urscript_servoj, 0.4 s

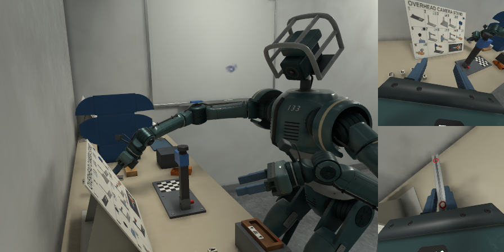R joints 86 26 -97 56 59 -48 -111, 747 -233 74, 69 -7 -72, -32 -92 -21, 19. L joints -14 55 26 133 -102 47 -9, 442 286 194, 81 -50 -30, -53 -85 0, 65. Torso joints 296. Base. Camera 802 963 526, -30 -93 -22, -95 31 -3
servoj([1.5078, 0.4572, -1.6984, 0.9772, 1.0279, -0.8336, -1.9352]) # right
rq_move(211) # right
servoj([-0.2530, 0.9542, 0.4620, 2.3265, -1.7834, 0.8144, -0.1519]) # left
rq_move(104) # left
set_torso([0.296])
set_base([0.000, 0.000, 0.0000])

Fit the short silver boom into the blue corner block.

servoj([1.5033, 0.5276, -1.5573, 1.0526, 1.1365, -0.9164, -1.6279]) # right
rq_move(233) # right
set_base([0.000, 0.000, 0.0001])
